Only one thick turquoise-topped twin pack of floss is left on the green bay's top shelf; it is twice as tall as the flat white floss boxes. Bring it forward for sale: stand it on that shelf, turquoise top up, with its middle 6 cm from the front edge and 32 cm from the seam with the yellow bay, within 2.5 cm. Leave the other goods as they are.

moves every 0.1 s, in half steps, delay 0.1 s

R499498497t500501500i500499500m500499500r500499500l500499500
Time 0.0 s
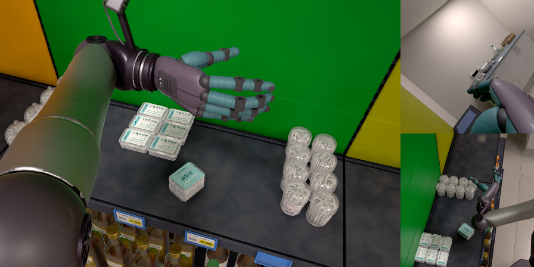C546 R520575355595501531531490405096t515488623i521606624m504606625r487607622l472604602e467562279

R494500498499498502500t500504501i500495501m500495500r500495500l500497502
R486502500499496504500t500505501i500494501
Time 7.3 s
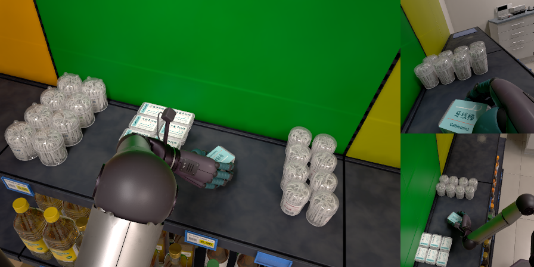C546 R519673390553560560578493438051t516512625i521579625m504577626r487576621l472574609e482589309

R498470489
R497462483
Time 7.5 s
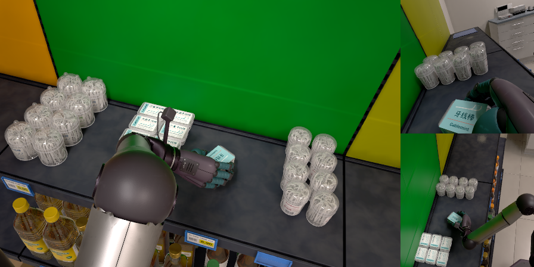C546 R519671390553560560578493438051t516512625i521579625m504577626r487576621l472574609e482588308

R496464481
R496472481
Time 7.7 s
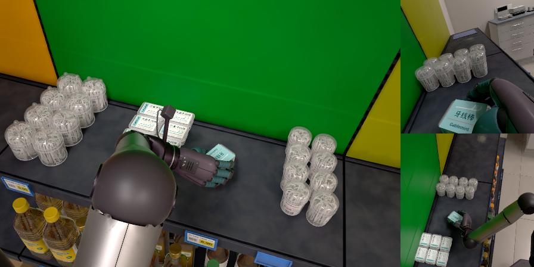C546 R519668388553560560578493438051t516512625i521579625m504577626r487576621l472574609e482586306

hold
R498492492
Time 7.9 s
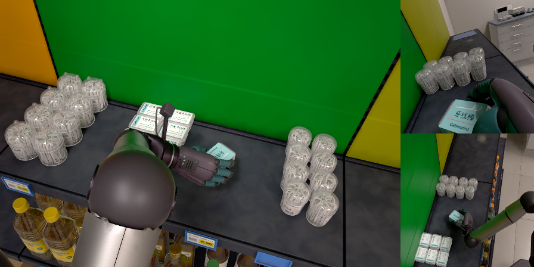C546 R519666387553560560578493438051t516512625i521579625m504577626r487576621l472574609e482585305

hold
Rt499524496m501492498
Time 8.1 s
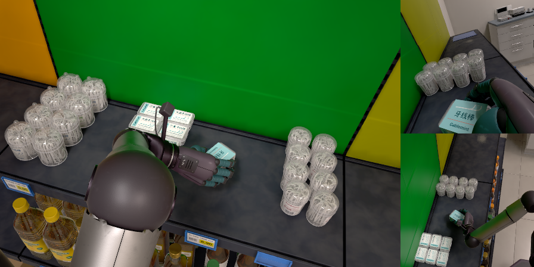C546 R519666387553560560578493438051t516512625i521579625m504577626r487576621l472574609e482584304

hold
hold
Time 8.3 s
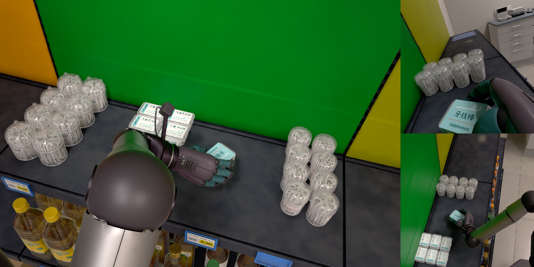C546 R519666386553560560578493438051t515512625i521579625m504577625r487576621l473574609e482584304

R498498489
R496498478
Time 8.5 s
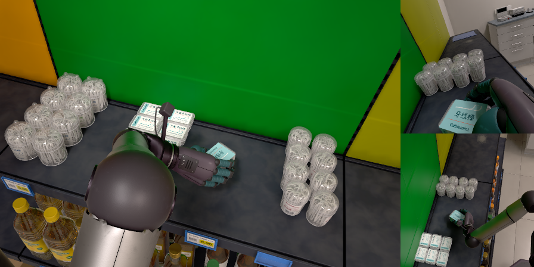C546 R519666386553560560578493438051t515512625i521579625m504577625r487576621l473574609e482584304

R491496457
R487494438
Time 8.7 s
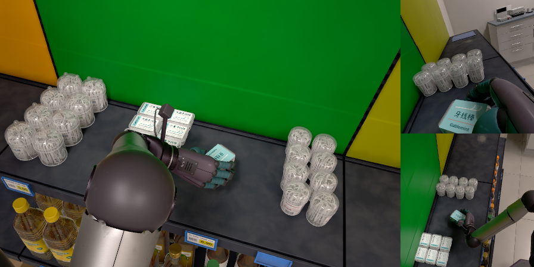C546 R518666384553560560578493438051t515512625i521578625m504577625r487576621l473574609e482582303

R485492417
R483494405
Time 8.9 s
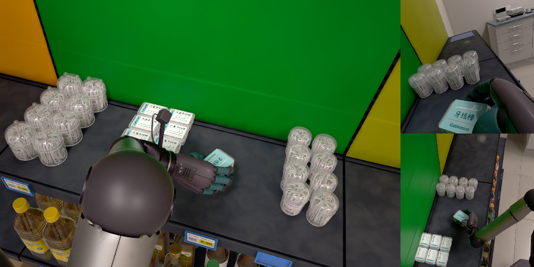C546 R517665379553560560578493438051t515512625i521578625m504577625r487576621l473574609e482581301

R482498403
R484504411
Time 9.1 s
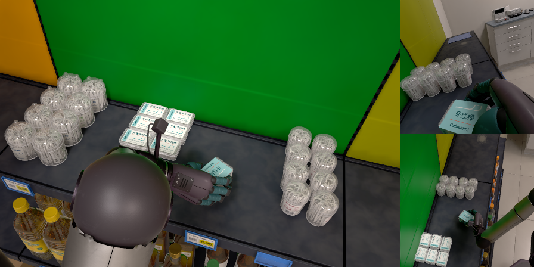C546 R515665369553560560578493438051t515512625i521578625m504577625r487576621l473574609e481575295

R486516429
R490528447
